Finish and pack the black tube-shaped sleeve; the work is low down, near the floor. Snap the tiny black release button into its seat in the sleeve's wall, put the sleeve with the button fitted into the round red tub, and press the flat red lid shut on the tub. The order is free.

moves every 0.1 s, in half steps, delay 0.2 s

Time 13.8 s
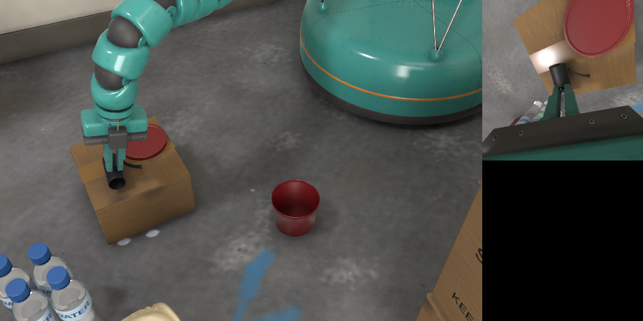C547 R431680419479597493592522532009e477616468

R500454500e500460500
R501450501e500458500
R501456501e500460500
R501458501e499460501
R501462501e499464501
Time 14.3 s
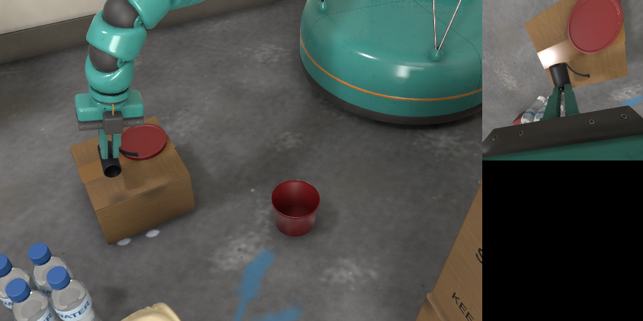C547 R431668419479597493592522532009e478606468

R501466501e500468500
R500462500e500464500
R500460500e499462501
R501466501e499466501
R501472501e500470500
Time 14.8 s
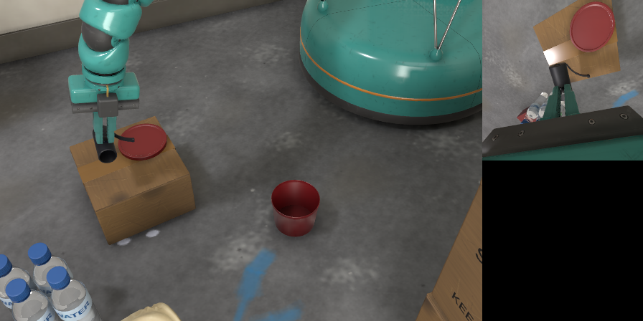C547 R431659419479597493592522532009e478596468

R500480500e500478500
Re499488501
R501496499499500501500
hold
R500496500
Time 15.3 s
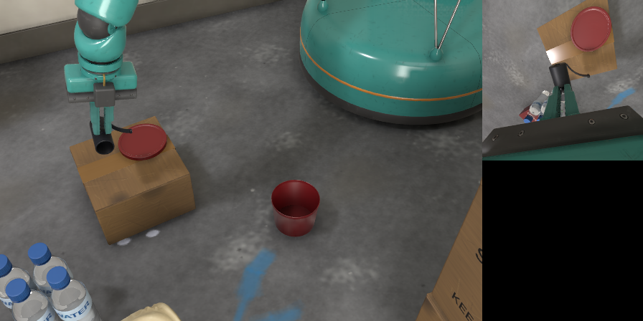C547 R431656419479597492592523532009e478591468

hold
hold
R520502502498506496500
R545512501494512489500
R572524499492520482500
R590532497489526476500
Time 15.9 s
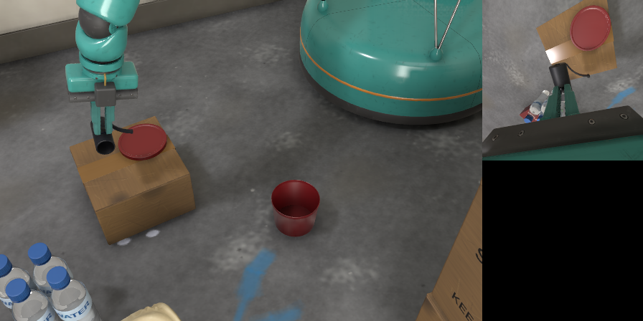C547 R434657419481598491593521529009e481594469

R603536495488530472500
R607538496486532471500
R609538497488532469500
R609536497489530471500
R610534496488530472500
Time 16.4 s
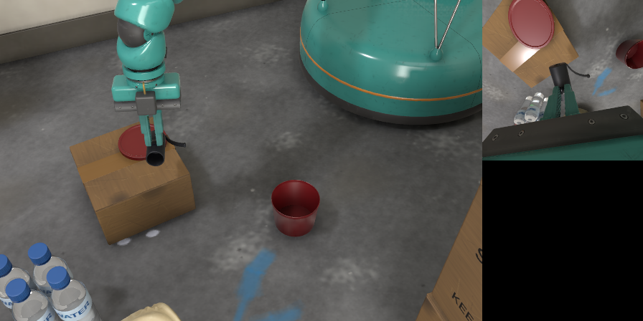C547 R459666418501598482600500502009e500607469

R613536493486532471500
R613536496488532469500
R610532496488532469500e580546520
R606530498486532471500e580546525
R600530498486530474500e579544530
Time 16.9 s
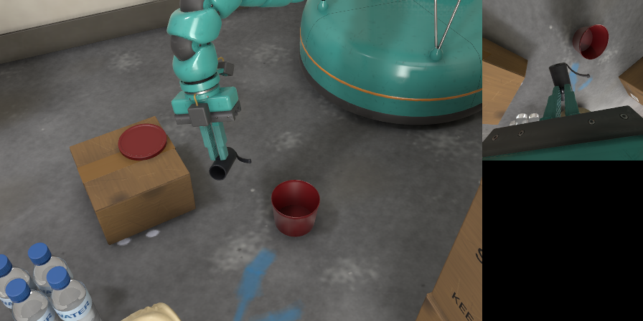C547 R489675417520592466592471474009e523618472

R592530498488526475500e572534529
R578528499489524479500e564516522
R557530498492518485500e547504514
R537534499497510492500e527506509
R515526498498504496500e509508505
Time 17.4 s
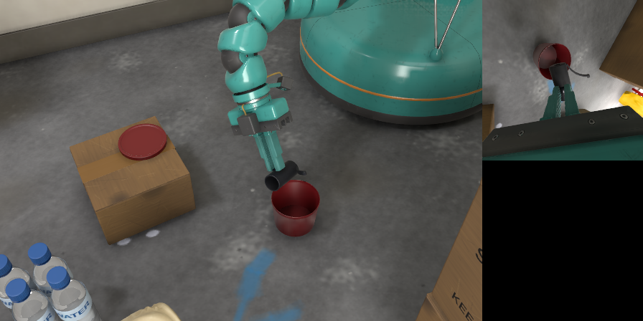C547 R515685416529581449572447456009e541624479

R507520501e500506503
hold
R500502500
R499500501
hold
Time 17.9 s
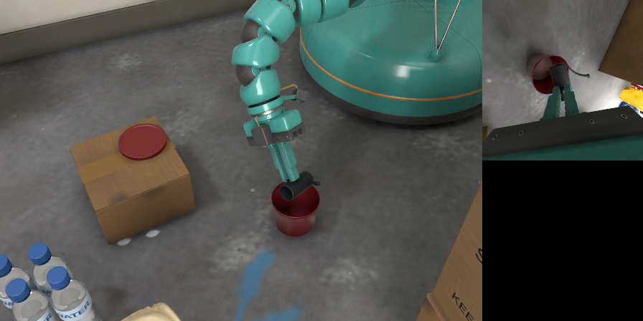C547 R517690416530580448571445456009e542626479

hold
hold
R500498500496498496500
R497500500490498490500
R494500503487496488500
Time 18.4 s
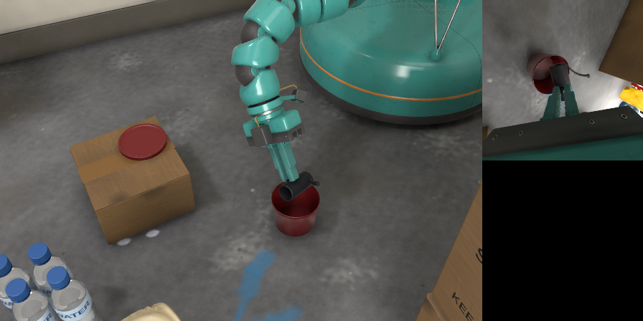C547 R517690416532578447570442457009e541626479

R494498503488496486500
R496498502491496489500
R496498502491496492500e478520512
R499498501494498495500
R499500501496498496500e489516509
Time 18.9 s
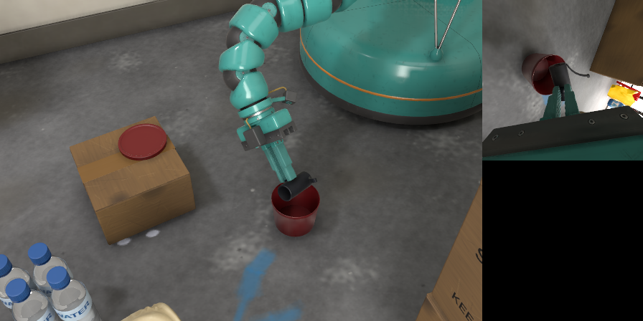C547 R515690416541570441565433465009e534631482

Re492512506
hold
hold
hold
hold
hold
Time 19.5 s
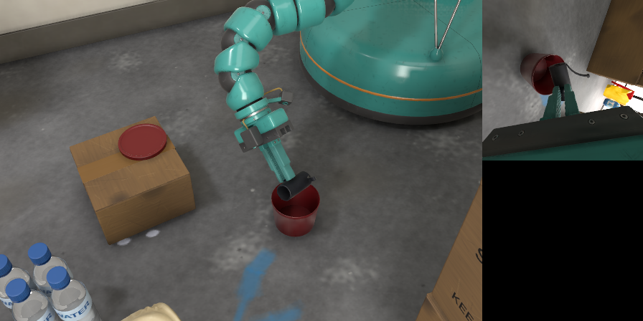C547 R515691416543568440564431467009e533633483

Re501486493
hold
R500498500501502501500e503482491
R497504500507502507500e510488493
R499512499509504508500
R499524499506502508500
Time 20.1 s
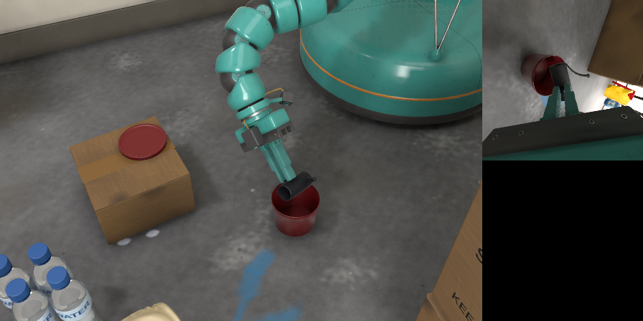C547 R515691416541570442565433465009e534630482

R503532500503502506500
R499534501
R499532501
R500528500500500500500
R499522501
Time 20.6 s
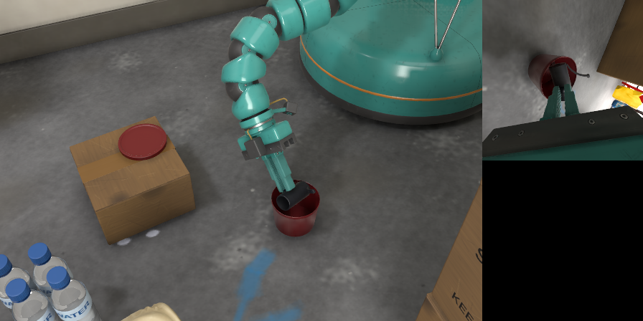C547 R515700416537573443567436462009e534634483

R497518503
R499514501500500500514
R500506500500500500504
hold
R503498500
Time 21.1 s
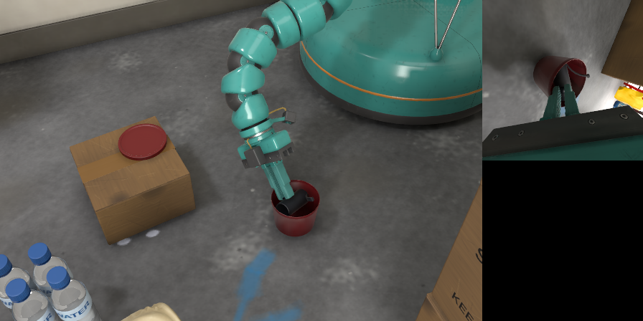C547 R515705417537574443567436461009e532637484

hold
hold
hold
hold
R501476499
R500454500
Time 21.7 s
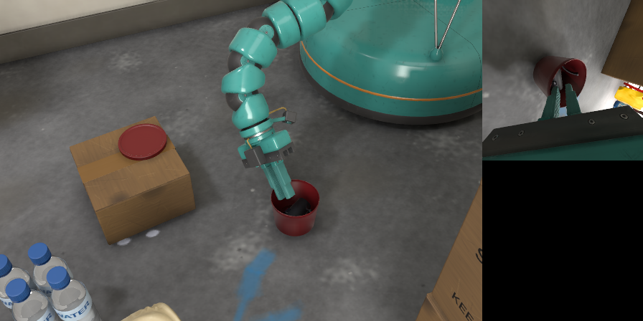C547 R515704417537574443567436461013e532637484

R487438505503500503500e511472491
R471432511507498507500e495472490
R440438518513496512500
R419454528520496513511
R405466535523496516500
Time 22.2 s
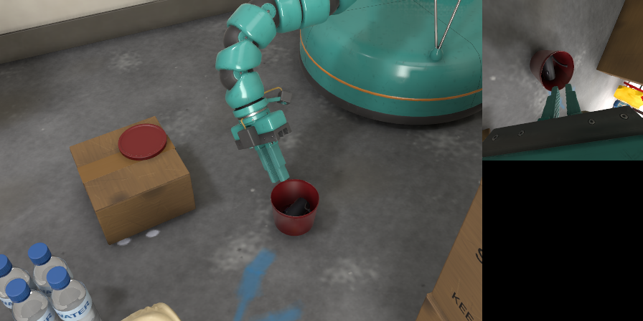C547 R509690419534578448570442459013e533629481

R405478540523496516529
R401484539522496518500
R401492539522496518518
R399494538522496518500e429478491
R401498539523496516518e432468491
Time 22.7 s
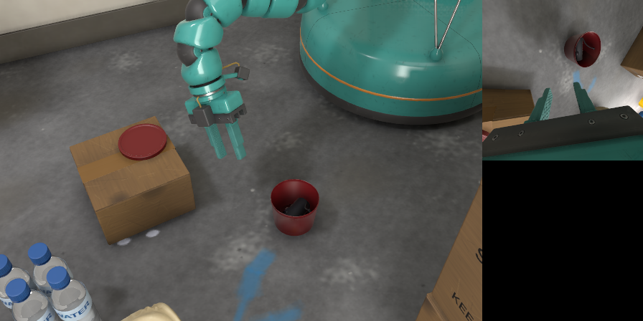C547 R480685430522592469580465451059e515625479

R400496540522496518500e429472497
R400496540522496518515
R405494537520496516500
R412494536519498515511
R425496531515498514500
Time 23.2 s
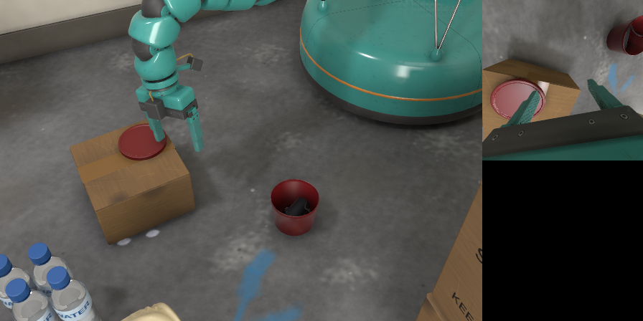C547 R456684440510599488585485449093e495619479

R436496525512498511506
R454502520510498510500
R465508517507498507500
R482510508
R493510502500500503500
